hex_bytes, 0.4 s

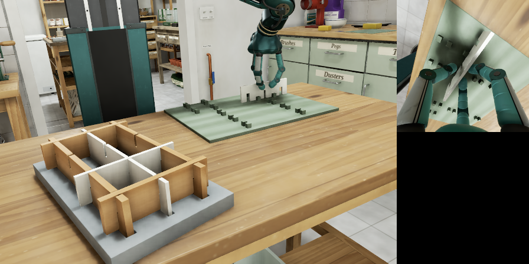R 189 233 995, 0 100 0, 44 0 -90, 24, tips 0 -23 155, 17 10 153, -17 10 153. Base. Camera 289, -2 36 93, 100 6 0

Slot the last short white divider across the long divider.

800800800800800800E0A80083A7F37EB7F47FA800800800800800800
